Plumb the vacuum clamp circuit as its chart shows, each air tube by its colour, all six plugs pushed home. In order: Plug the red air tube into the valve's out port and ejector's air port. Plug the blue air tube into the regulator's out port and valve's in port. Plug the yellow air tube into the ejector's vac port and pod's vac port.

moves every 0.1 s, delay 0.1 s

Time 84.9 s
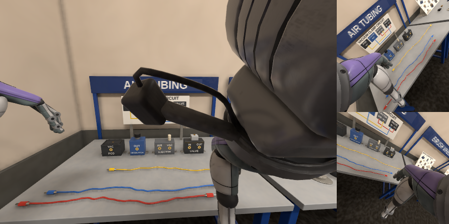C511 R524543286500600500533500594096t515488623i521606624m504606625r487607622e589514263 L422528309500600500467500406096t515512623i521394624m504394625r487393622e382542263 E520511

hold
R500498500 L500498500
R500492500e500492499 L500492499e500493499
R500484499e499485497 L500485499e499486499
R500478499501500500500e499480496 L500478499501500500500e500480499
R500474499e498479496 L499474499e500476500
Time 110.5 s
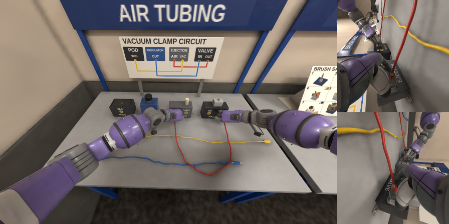C545 R582626365498557582400503496002t519534606i519558608m506545562r489543556e613557266 L513626367502557582400499504002t520466606i519442608m507455563r489457556e435589278 E502545

hold
Rt500522485 L498496501502500500500
hold
R501498500
hold
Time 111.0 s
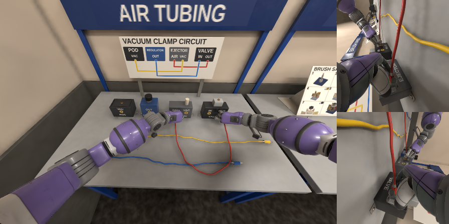C545 R582625365498552586400503496002t521534607i519558607m506545562r489543556e613559265 L513625367503552585400499504002t521466607i519442608m507455563r489457556e435590277 E502545

R501498503
R502498505
R502498507
R502498507
R502498507 L498498501
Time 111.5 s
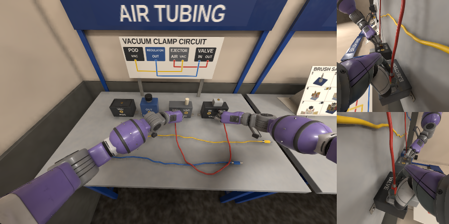C545 R582626366497552586400503495002t521534606i519558607m506545562r489543556e613559266 L513625367503552585400499504002t521466607i519442608m507455563r489457556e435590277 E502545

R503498508 Lt499478485
hold
R503498508t497521486i505479485
hold
R502498507
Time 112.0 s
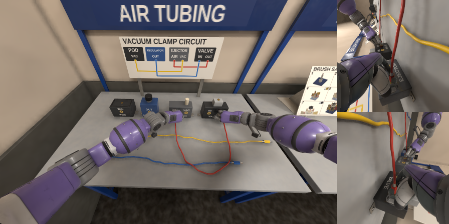C545 R582625367497552586400503495002t522535606i519558607m506545562r489543556e612559267 L513625367503552585400499505002t521466607i519442608m507455563r489457556e435590277 E502545

R502498507
R502498507
hold
R502498507t496521486 Lt498478484
hold
Rt499522486i505479486
hold
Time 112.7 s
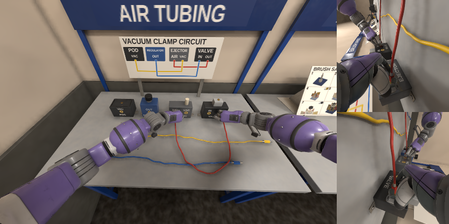C545 R582625368497552586400503495001t522535606i519558607m506545562r489543556e611559268 L513625367503552585400499504002t521466607i518442608m507455563r489457556e435590277 E502545

L497498504
L497497507
L497497510
L497497511
L496497510
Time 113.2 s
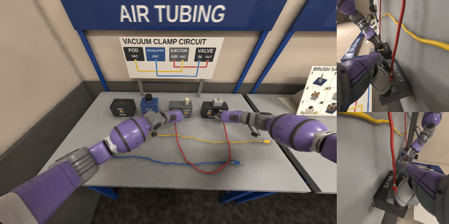C545 R582625368497551586400503495001t522535606i519558607m506545562r489543556e611559268 L513625368503553585400499505002t521466606i519442607m507455563r489457556e436589279 E502545

L496497510
L496497511
L496497511
L497498510t500477484i505522485
L497497510
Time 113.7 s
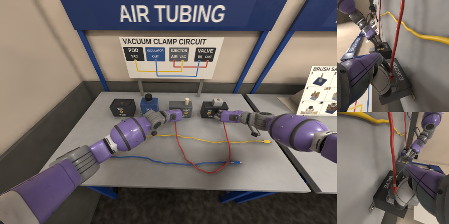C545 R582625368497551586400503495002t522535606i519558607m506545562r489543556e611559268 L513625370503552585400499505002t521466606i519442607m507455563r489457556e436588280 E502545

L496497510
L496498510
L496498510
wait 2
R502498504 L496498506
R502498501 L496498502
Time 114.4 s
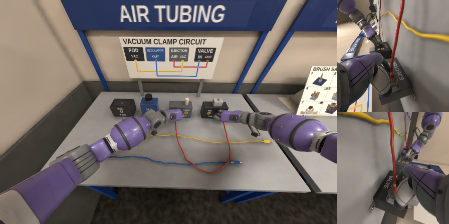C545 R582625368497551586400503495002t522535606i518558607m506545562r489543556e611559268 L513625370504552585400499505002t523465606i519442607m507455563r489457556e436588280 E502545

R502499498 L496498498
R501499495 L496498496
R501499495500501499500 L496499496
Rt499522484i505478483
Li505523482
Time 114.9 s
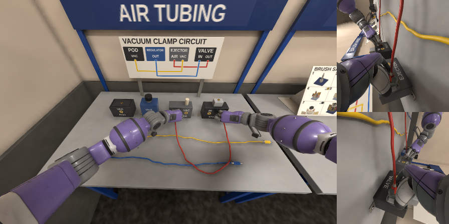C545 R582625367498551586400503496001t522535606i518558608m506545562r489543556e612559265 L513625368503552586400499505002t522465607i518442609m507455563r489457556e435589278 E502545

hold
R500499499500500500500 L500499499500500500500
hold
L499499498
hold
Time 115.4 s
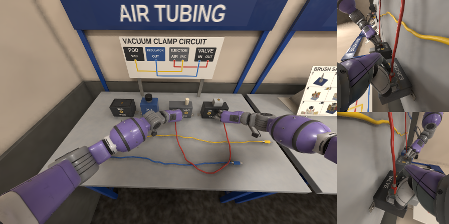C545 R582625367498551586400503496001t522535606i519558608m506545562r489543556e612559266 L513625369504552585400499505002t522465607i519442609m507455563r489457556e435588278 E502545

R500499499 L500500499
hold
hold
hold
R500500500 L500500500
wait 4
Rt499513493i503486492 Lt499487492i502514491
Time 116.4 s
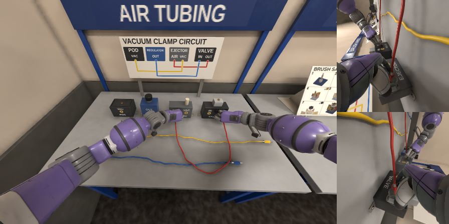C545 R582625367498551586400503496001t522535606i519558608m506545562r489543556e612559267 L513625369504552585400499505002t522465607i519442609m507455563r489457556e436588279 E502545

Rt500501499i500498499 Lt500499499i500502499
Rt500499500i500501500 Lt500501500i499499500
Rt500499500i500502500 Lt500501500i498498500
Rt500499500i500502500 Lt501502500i499498500
Rt501498500i500502500 Lt501502500i500498500
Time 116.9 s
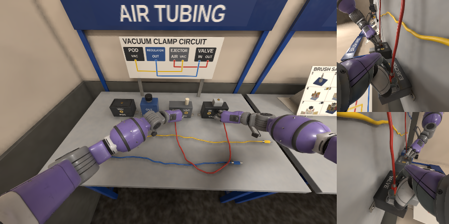C545 R582625367499551586400503496005t522533607i518560608m506545562r489543556e612559266 L513625369503552585400499505005t522467607i519440609m507455563r489457556e436588279 E502545

Rt499492501i499508500m500499504r500499503 Lt499507499i499493499m500501504r500502503
Rt497490501i499509500m500498507r500499505 L500499500t497509499i499491499m500502507r500501505
Rt496494500m500499508r501499505 Lt496506500m500502507r500501505
Rt497498499m500500506r501499505 Li499497500m500500506r500501505
Rm500501504r500499505 Lt498500500m500499504r500501505
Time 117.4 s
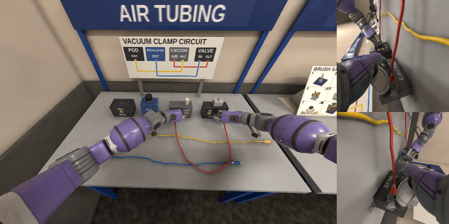C545 R582625367499551586400503496018t518524607i517570608m506543571r490541562e612559266 L513625369503552585400499505017t518476606i517430608m507457571r490458562e436589278 E502545

Rm500500503r500499504 Lm500499503r501501504
Rt499500500
Rm500500501
R500498498 L500498498
R501496495 L498495495
R501492491 L497491490500499500500
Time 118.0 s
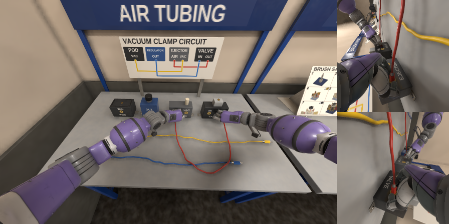C545 R582625367499551586400503496018t517524607i517570608m506543574r490540566e613558265 L513625368503552586400499505018t517476606i517430608m507456574r490459566e435589278 E502545

R500487486 L498486485
R500484481499501500500 L496482479500499500500
R500481477499502501500 L491481474500497499500
R499483474500505501500 L483484473499493499500
R499486474499508501500 L475488475499489499500
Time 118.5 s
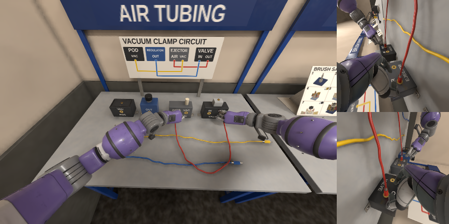C545 R582618358500552586400503498018t517524607i517570608m506543574r490540566e620552257 L510617359501552585400499502018t517476606i517430608m507456574r490459566e430592271 E502545

R499491477499511502500 L467493478499486499500
R499496481499514503500 L462497481498483498500
R499500483498516502500 L459500482498482498500
R499500484498516502500 L459500483498482498500
R499500483498516502500 L458501482498482498500
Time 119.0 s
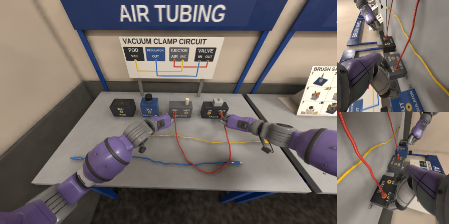C545 R583614346518554582402500521018t517524607i517570608m506543574r490540566e625551244 L491613346481555581403502476018t517476606i517430608m507456574r490459566e424599253 E502545

R500500483499516502500 L458502482498482499500
R499499483499516502500 L457501482498481499500
R499500483498517502500 L457501482498481498500
R499500483499517502500 L457501482498481498500
R499500483499516502500e497510492 L458501482498482498500e502502472
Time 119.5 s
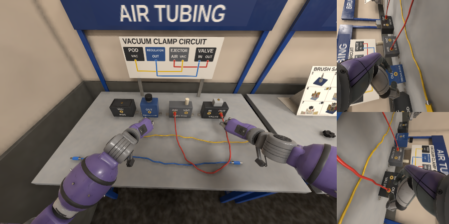C545 R583614336540558571414498551018t517524607i517570608m506543574r490540566e625556235 L467614336458559568417505444018t517476606i517430608m507456574r490459566e421602235 E502545

R499500483498517502500 L457500482497481498500
R500500483498517502500 L457500482497482499500
R500500483498516502500 L456501483498482499500
R500500483498516502500 L457502483498482499500
R500501483498517502500 L457503483498482498500
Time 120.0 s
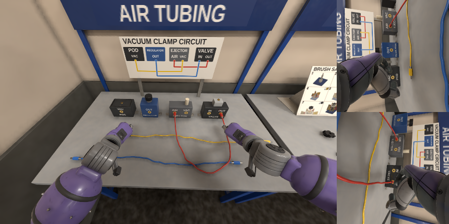C545 R584614326557562554434496575018t517524607i517570608m506543574r490540566e624562232 L443614325440564548440505420018t517476606i517430608m507456574r490459566e420602222 E502545

R499501483498517502500 L459505483498483498500
R499502483498517501500 L461508484498485499500
R499505482498517501500 L461511484498486499500
R499509481498516502500 L463513484498487499500
R499513480498516502500 L464514484498488499500
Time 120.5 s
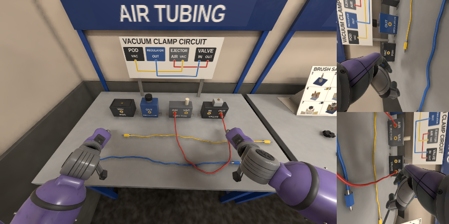C545 R584616314569567529464497593018t517524607i517570608m506543574r490540566e618574231 L417618314431568524469503405018t517476606i517430608m507456574r490459566e419599210 E502545

R500517480499516501500 L465514485498489499500
R500519479498517501500 L465515485499488499500
R499518480498515502500 L467514486499489499500
R499515483499513502500 L470511487499490499500
R499513486499511501500 L475509489499492499500
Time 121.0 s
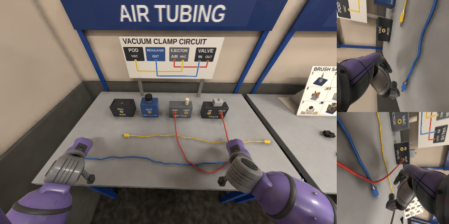C545 R584625302571570506493499600018t517524607i517570608m506543574r490540566e610585228 L398626305429570507490501400018t517476606i517430608m507456574r490459566e419598204 E502545

R500509491499507500500 L484507493499495500500
R500505495499504500500e498502501 L491504497499497500500
L496501499
hold
hold
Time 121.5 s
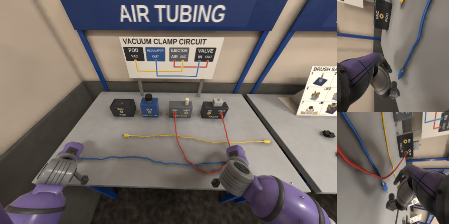C545 R584629298571571498503500600018t517524607i517570608m506543574r490540566e608587228 L392628302430571501498500400018t517476606i517430608m507456574r490459566e419597203 E502545

hold
R500506501 L500505503
R500512503500499501500 L500511505500501501500
R500515503 L500515505
R500514502 L500515503501501500500
